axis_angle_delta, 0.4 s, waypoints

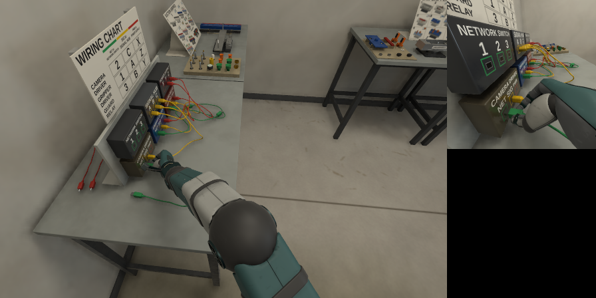R 62 789 51, -51 56 -65, 75 67 -1, 2, tips 15 35 124, 16 59 125, 7 45 63. Base. Head 53 49. Camera -13 236 698, 40 52 -75, 79 -61 0

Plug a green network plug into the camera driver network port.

position: -0.1 0.1 0.0; gripper: 0.0; thumb: 0.5 3.7 -1.9; index: 0.8 -3.6 -2.1; middle: 0.0 0.0 0.0
base: 0.0 0.0 0.0
